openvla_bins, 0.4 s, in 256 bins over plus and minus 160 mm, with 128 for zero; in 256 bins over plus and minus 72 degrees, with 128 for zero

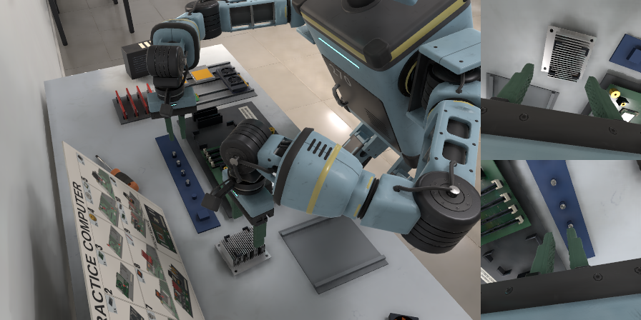R -163 -66 1044, 2 75 67, -97 18 -17, 19. L 14 133 809, 2 75 66, -49 -57 66, 74. Base. Camera 732, -2 -75 -66

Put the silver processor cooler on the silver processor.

115 124 133 128 118 118 49 121 134 138 128 128 128 172 128 128 128
